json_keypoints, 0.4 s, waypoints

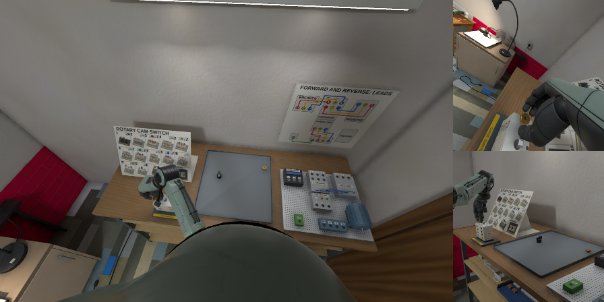R 395 426 114, 0 0 -100, 7 100 0, 30, tips 20 32 148, 31 80 150, 8 81 150, -13 49 80. Base. Camera 103 15 952, 60 13 -79, 21 -98 0
{"arm": {"points": [394.6, 426.5, 233.9, 393.0, 401.2, 114.0, 396.6, 450.9, 113.8], "thumb": [19.5, 31.6, 148.5], "index": [31.0, 80.1, 149.6], "middle": [8.2, 81.0, 149.5], "ring": [-13.4, 48.8, 79.9]}, "base": [0.0, 0.0, 0.000]}

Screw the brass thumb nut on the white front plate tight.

{"arm": {"points": [396.2, 426.3, 233.5, 405.1, 402.3, 113.6, 387.1, 449.6, 113.5], "thumb": [19.7, 32.0, 148.5], "index": [31.0, 80.2, 149.6], "middle": [8.2, 80.9, 149.6], "ring": [-13.5, 48.7, 79.2]}}
